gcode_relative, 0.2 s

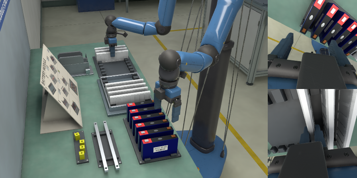R 312 -480 47, 0 0 -100, -35 -94 0, 14. L 574 359 198, 0 0 -100, 0 -100 0, 94. Base. Camera 1218 1067 895, -48 -70 -53, -82 57 0

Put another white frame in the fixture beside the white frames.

T1 G91 G1 X0.0 Y0.2 Z9.1 A0.0 B0.0 C0.0 S6.8
